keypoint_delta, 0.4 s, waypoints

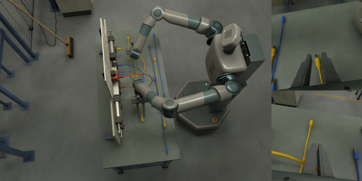R -90 1790 1137, -8 71 70, 99 0 12, 5. L -23 1794 524, 7 71 -70, -100 0 -10, 27. Base. Camera 2715, -4 93 38, 100 4 0

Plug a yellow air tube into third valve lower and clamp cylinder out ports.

R505529457496500500505500501 L500500499 B500500500
